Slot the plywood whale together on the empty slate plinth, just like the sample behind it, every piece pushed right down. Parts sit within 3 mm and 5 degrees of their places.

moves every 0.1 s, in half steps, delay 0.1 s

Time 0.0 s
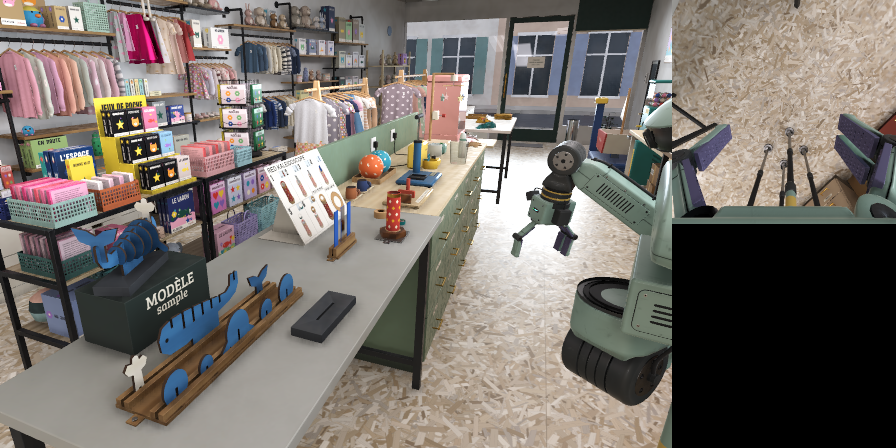C519 R625609506493599512597504525120e685599449

hold
R500494500
R500480500e500480500
R500464500e500464500
R500456500e500456500
R500460500e500460500
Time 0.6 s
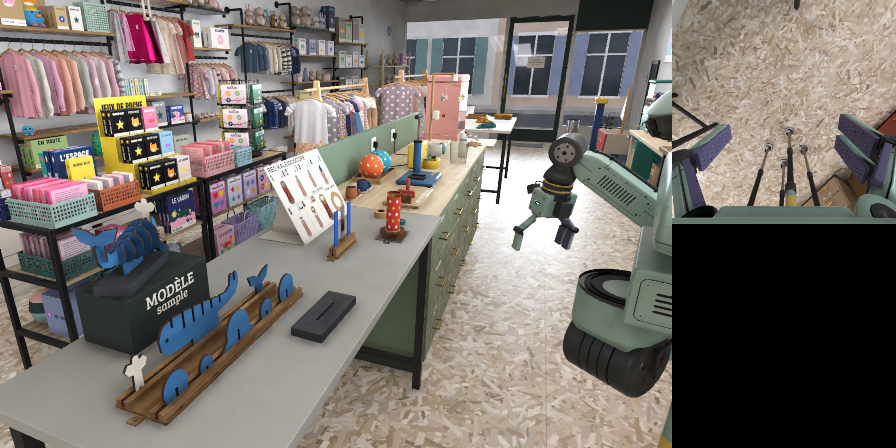C519 R625603506493599512597504525120e685593449

R500470500e500468500
Re500484500
R500498500
hold
hold
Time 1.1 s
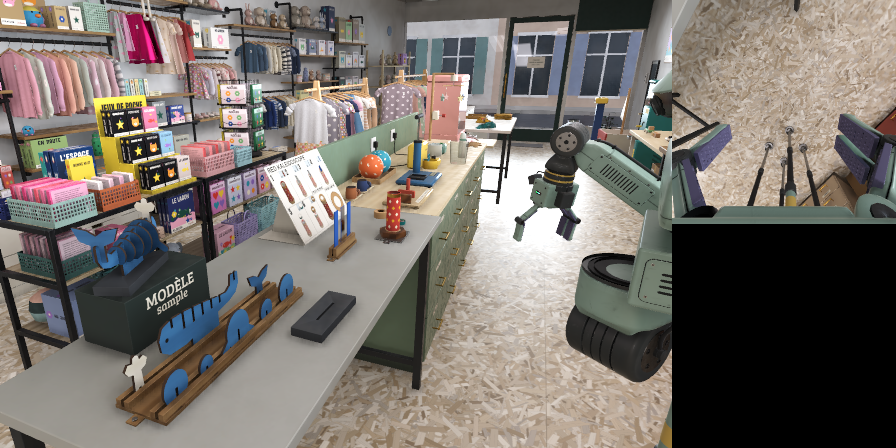C519 R625599506493599512597504525120e685589449

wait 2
R499500504502502500500
R498500512504506501500
R495498523507510504500
R490498537513516507500
R487496550519520508500e497498504
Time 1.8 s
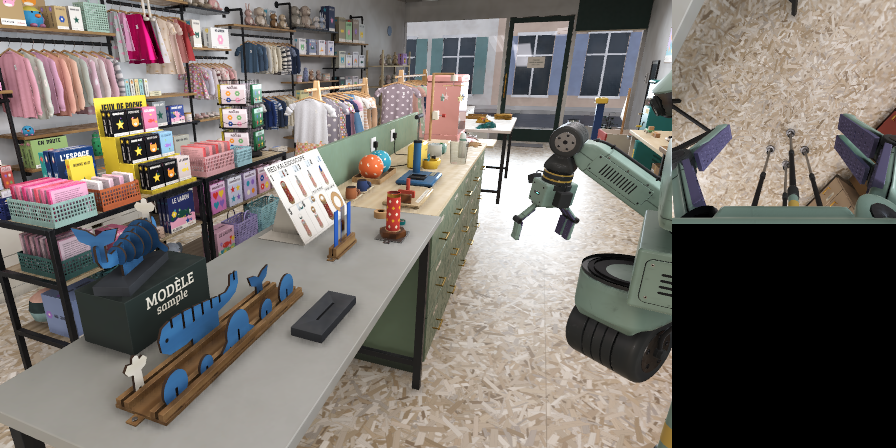C519 R624598510491598518598505519120e685589450

R487494561523524509500e497496504
R487488571526528512500e497500505
R486482585531532517500e494502509
R486476595537536520500e494504509
R487466601543536521500e494504509
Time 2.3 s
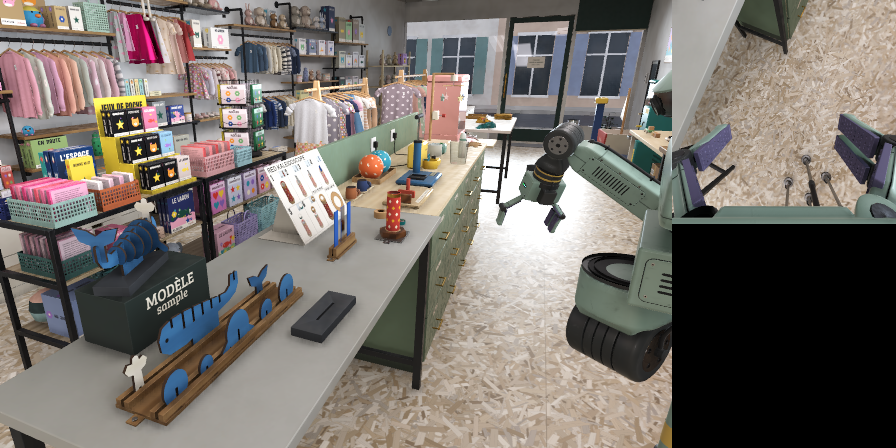C519 R620595531488589544599516494120e683589452

R488454608546536524500e494504509
R489442610550534527500e494504509
R489430610555532530500e491506512
R488414608560528533500e491506512
R485402599562522536500e491508512
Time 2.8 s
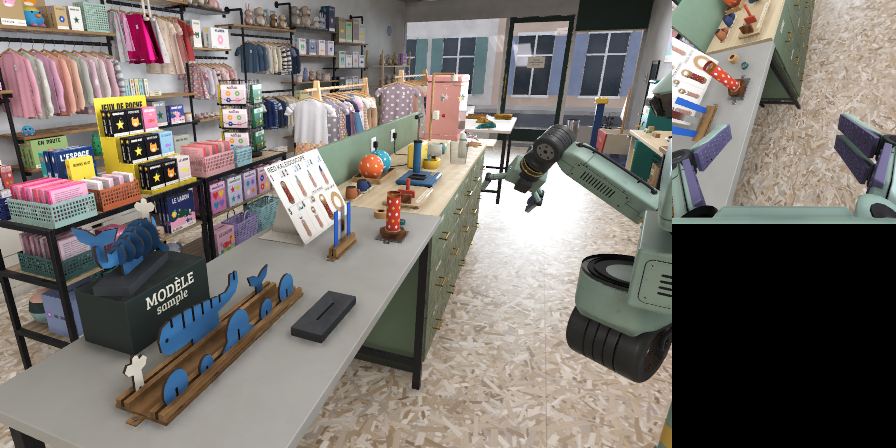C519 R617579560488557581586546480120e681589456

R478392585564514536500e491508512
R468380573568506537500e488510516
R458378553566496534500e489506514
R442374533565484532500e487502516
R422372510563474530500e481500521
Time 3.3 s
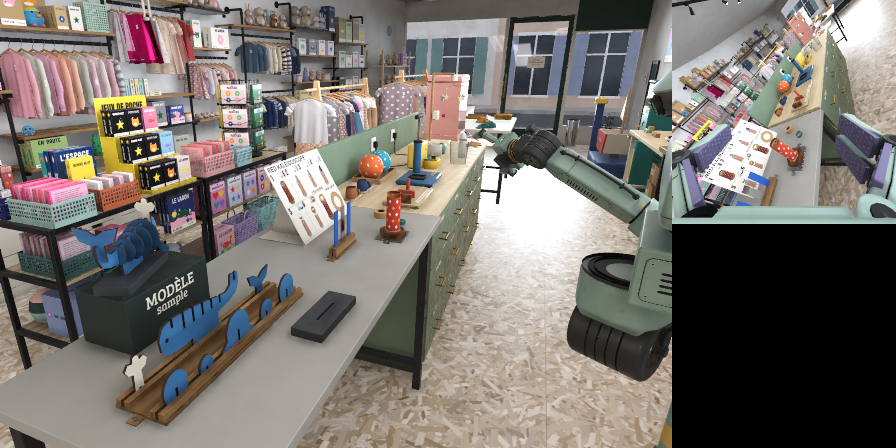C519 R609551576482506598568573508120e677589460

R406382489556464524500e479496522
R388394468549452519500e477494524
R374412449541442511500e475486523
R361432434532436503500e468482528
R355460423522434494500e466480528
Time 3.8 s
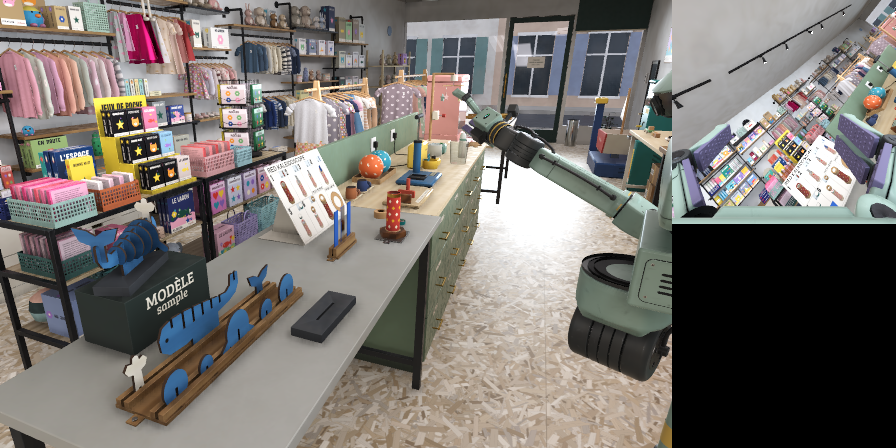C519 R581523570448461576539568561120e671585466

R358490419507434485500e464476527
R360518417496434473500e462468525
R375544425487442463500e461466522
R393566435479452455500e461464518
R415586447470462449500e462466517
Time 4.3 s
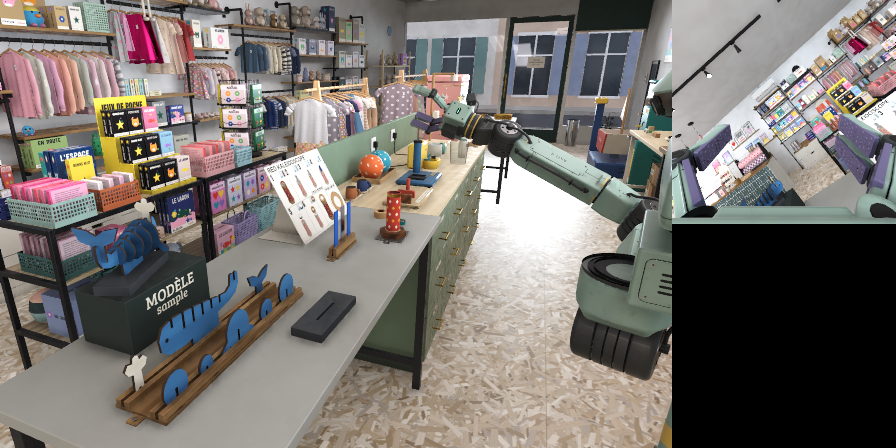C519 R543529548407482533514566574120e661577472

R440596465467476444500e460464516
R462602478464488439500e460466514
R486602491462500439500e461468512
R507596504463512441500e463468509
R524586513465522444500e464468507
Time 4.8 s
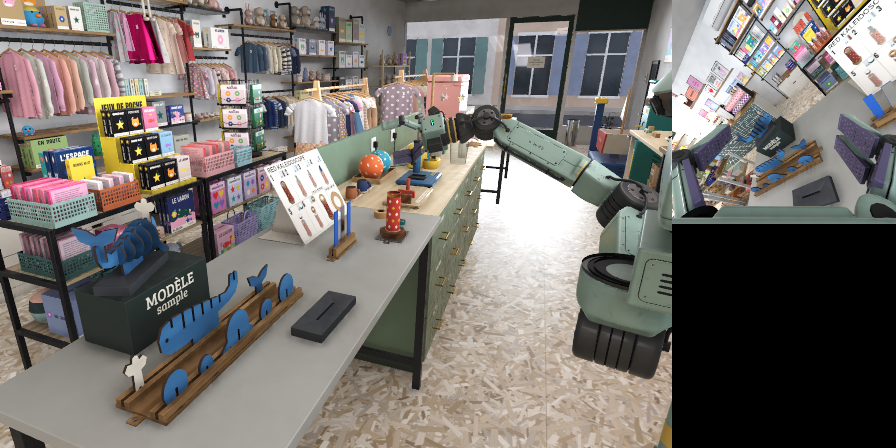C519 R536555543411540522545573551120e651569475

R537572518468530446500e464470507
R549560520471538451500e466472505
R557546522477542454500e469474502
R559532521482544459500e469474502
R561522519485546464500e471476502
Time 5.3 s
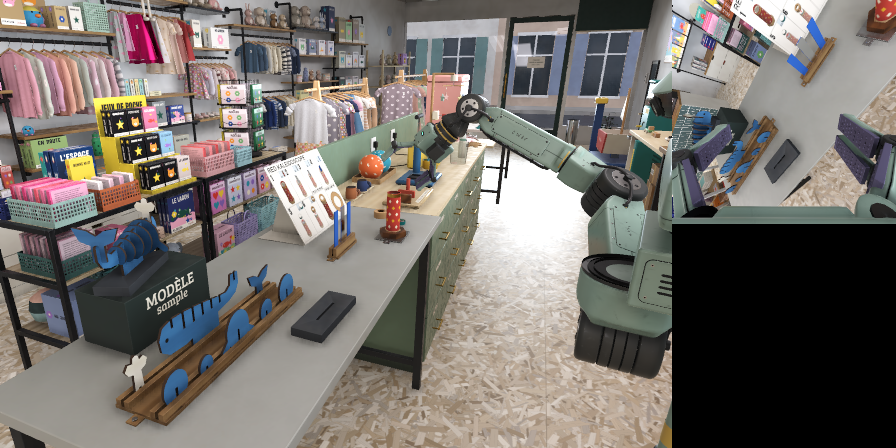C519 R547569548442576530581556516120e643562476

R560512517488544469500e475478501
R556504514491542474500e477482501
R549500510494538478500e480484500
R543498507496534481500e482488500
R534494505497528485500e484492501
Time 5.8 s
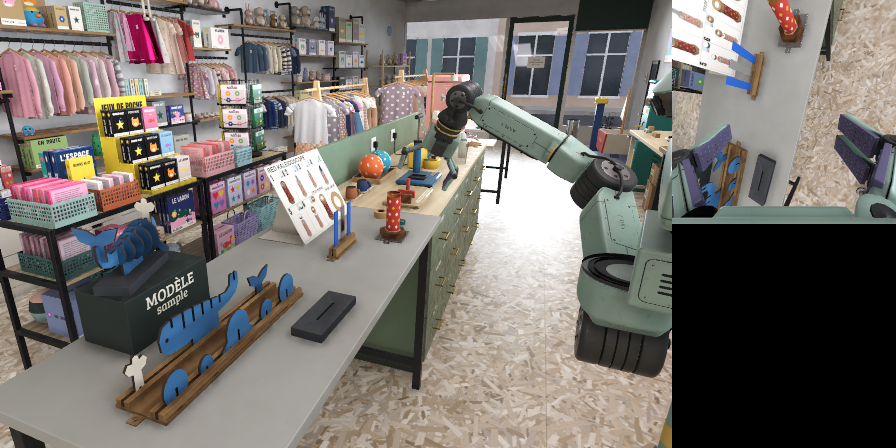C519 R563571552478590539591533475120e638558477

R526494503500522490500e490492500
R520496502500516492500e495494497
R512498501
R504498501500502498500
R500500500
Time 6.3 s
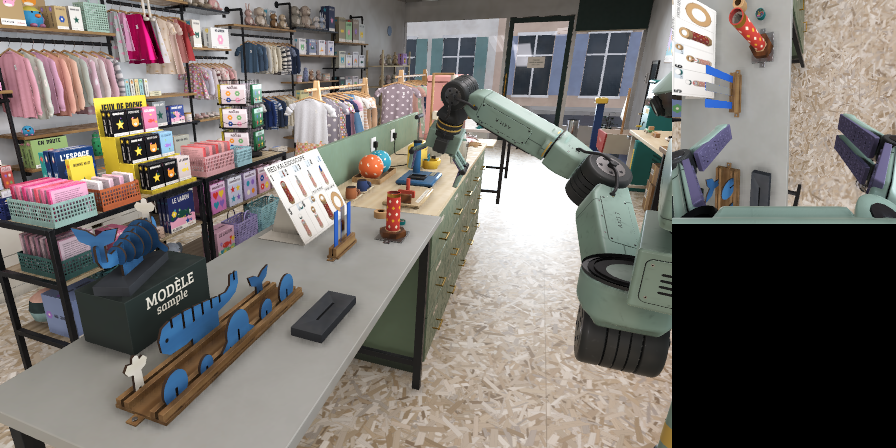C519 R568570553488591541589527464120e636557476

hold
hold
hold
Re496514509
Re492528517
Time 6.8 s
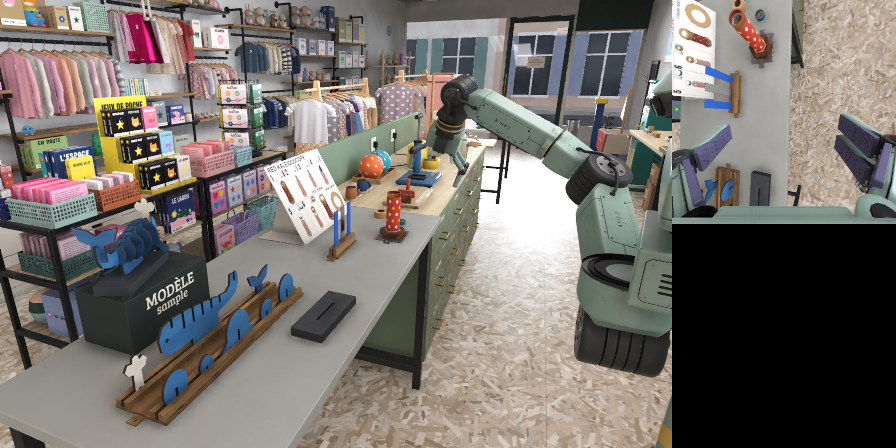C519 R568570552489591541589527464120e636558477

Re490530518
hold
hold
hold
B501501502
B507506509
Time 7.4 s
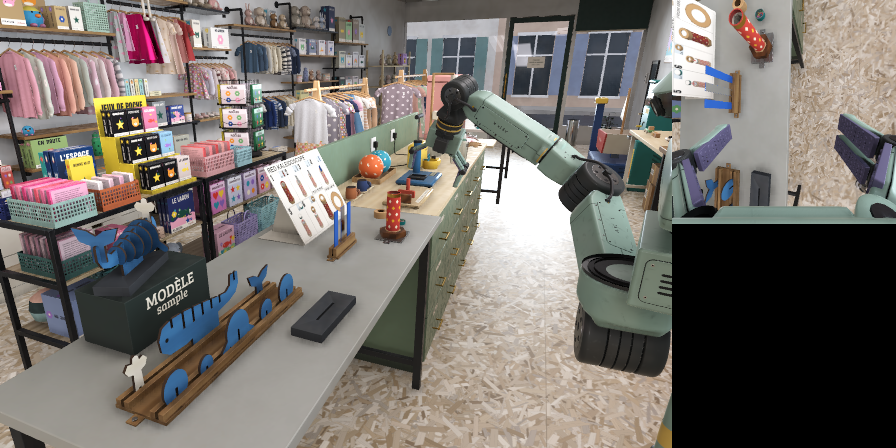C519 R567570552489591541589527464120e634562479

B515513520
B525521532
B533528543
B539534552
B543539559
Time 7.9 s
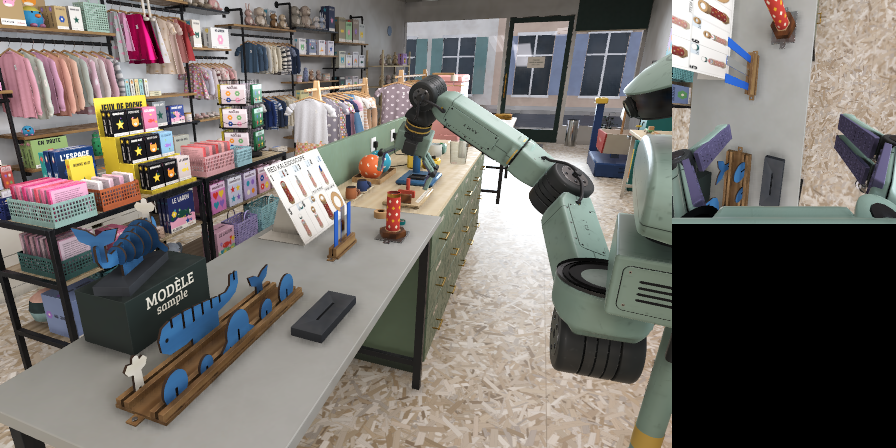C519 R534570541484591539592528474120e602562473

B545542562
B548544566
B547543564
B545541561
B540537555
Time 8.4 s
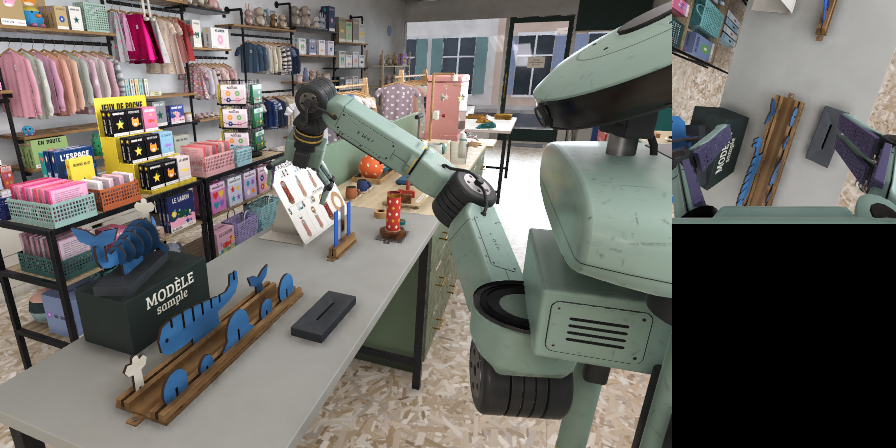C519 R465570502476591535596527496120e548562452

B535531548
B527524538
B519516526
B511509514
hold
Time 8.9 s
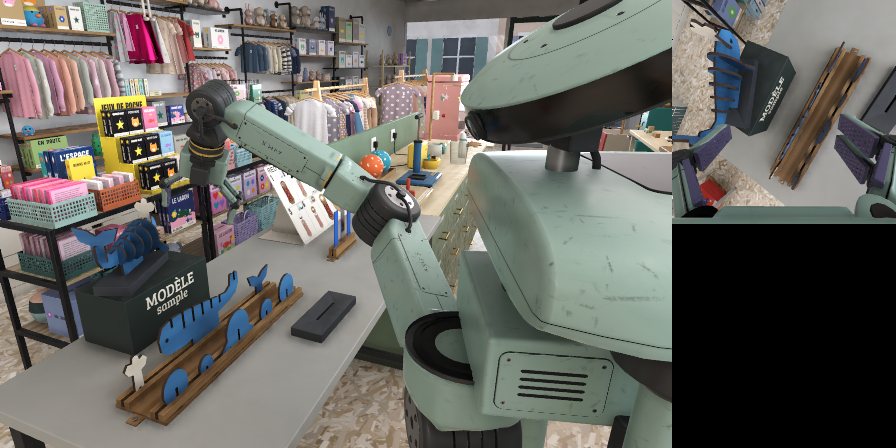C519 R427570469472591531596527509120e520561435

hold
hold
hold
hold
hold
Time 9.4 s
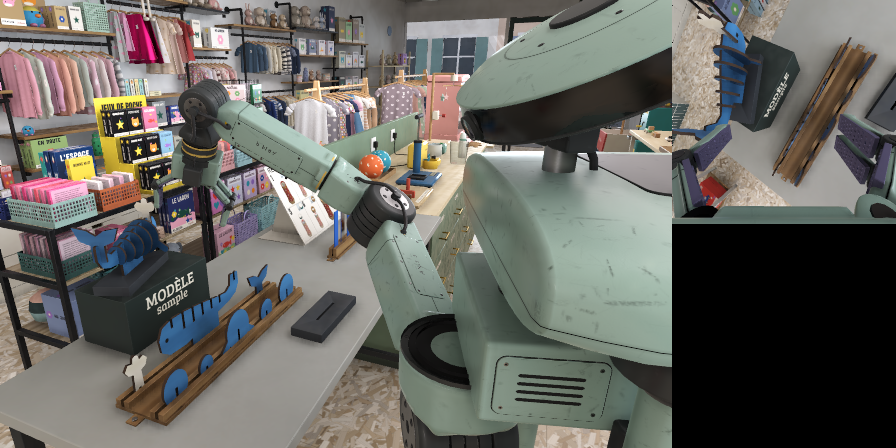C519 R427570469471591531596527510120e520562436

hold
R498512498500504498460
R498526498501510494460
R497542495500518490460
R495552493501524486460
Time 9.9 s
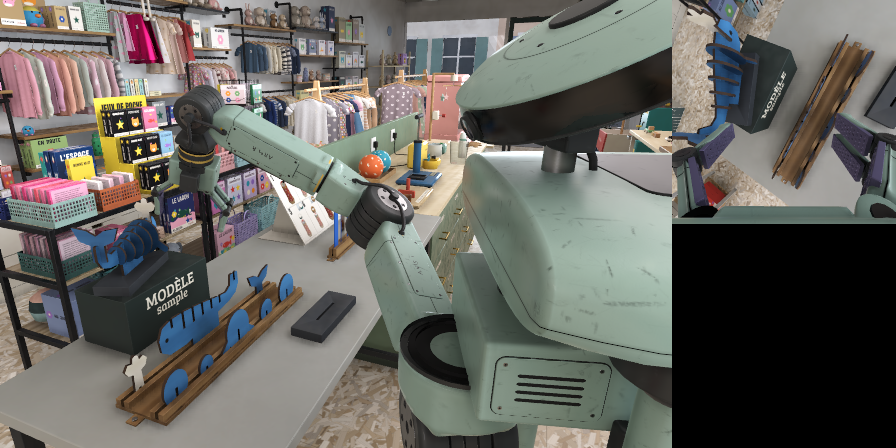C519 R427575469477591533597523503108e519562436

R494562491501528484460
R494570491502530482460
R494572491502530482460
R494572491502532482460
R496568491501530484460
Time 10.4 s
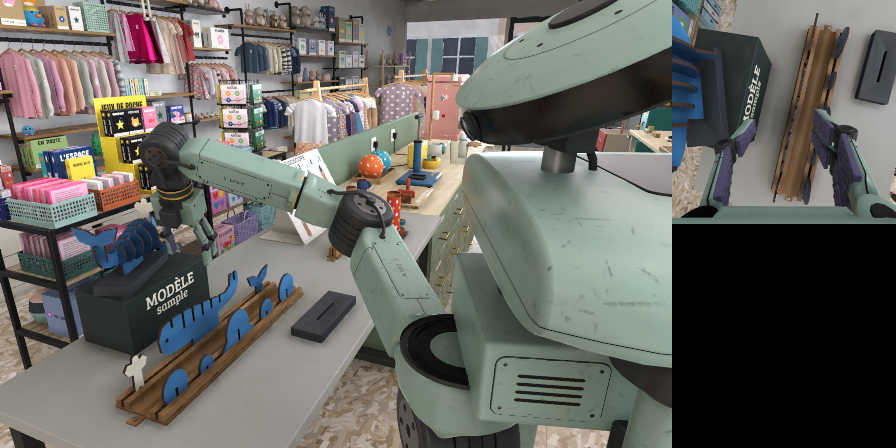C519 R425595466504593538596507474058e509565434

R496560491501526486462
R497544493500520490500
R497530495500514492500
R498516498e489496494
R498506500500502498500e497492495
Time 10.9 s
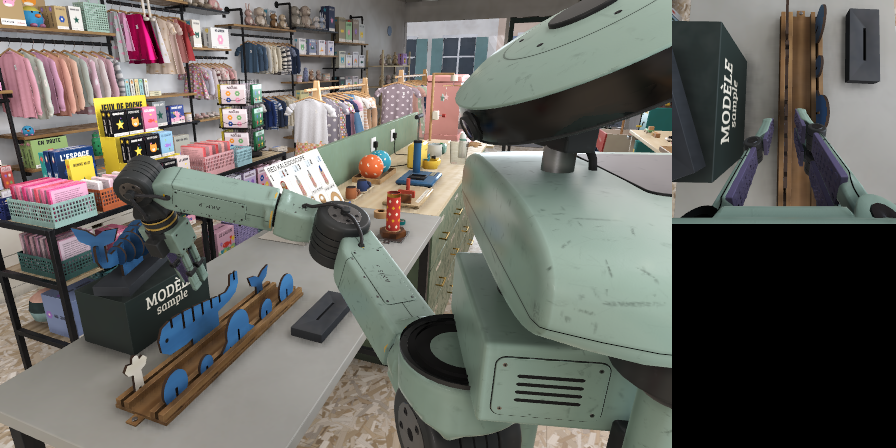C519 R424604465516592536592500461024e502568433

Re502496498
hold
R500502498
R501510496
R503520495
R503536495e511508506
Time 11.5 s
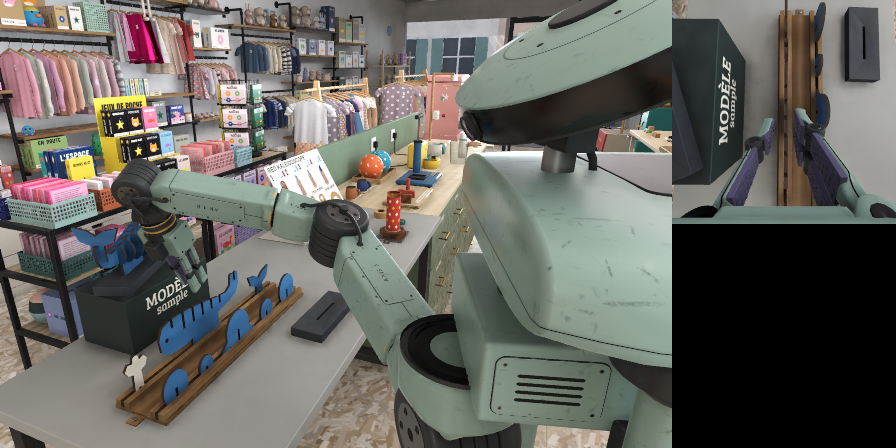C519 R424605464516592537592500461024e503569433

R501548494e513502505
R501556496
R500554498
R500552500
R500544502
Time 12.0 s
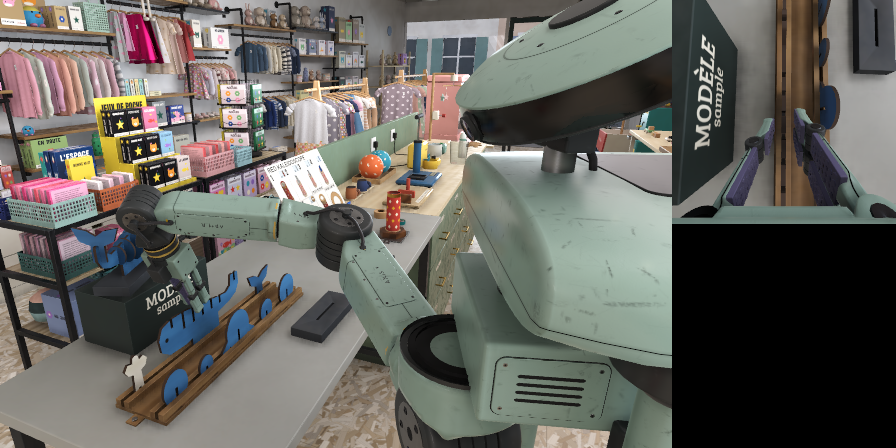C519 R425618463516592537592500461024e505572435

R500530500
R500518500
R500508500
hold
hold
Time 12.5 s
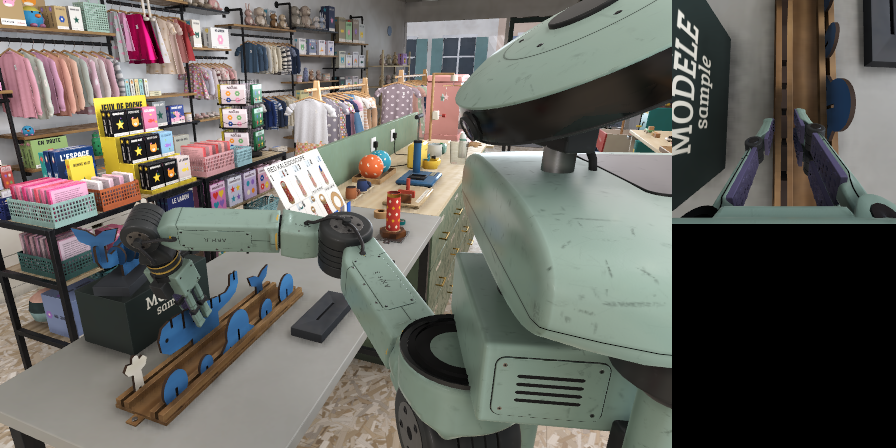C519 R425624464516592537592500461024e505575436

R500500500500500500476
hold
hold
hold
hold
